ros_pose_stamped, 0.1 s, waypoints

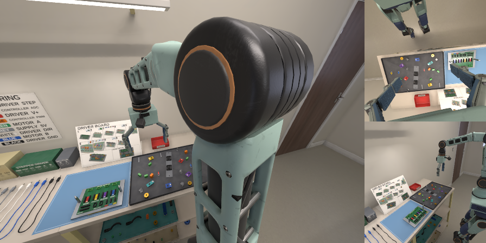R 430 50 378, 0 0 -100, 0 100 0, 138. Base. Camera 2 96 742, 78 -38 -51, -44 -90 0
pose: {position: {x: 0.4301, y: 0.0504, z: 0.3777}, orientation: {x: 0.000, y: 1.000, z: 0.000, w: 0.000}}
gripper: {position: 0.1380}
base: {forward: 0.0000, left: 0.0000, turn_left: 0.000}

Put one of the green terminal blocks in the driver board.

pose: {position: {x: 0.4295, y: 0.0498, z: 0.3781}, orientation: {x: 0.000, y: 1.000, z: 0.000, w: 0.000}}
base: {forward: 0.0443, left: -0.0002, turn_left: -0.093}
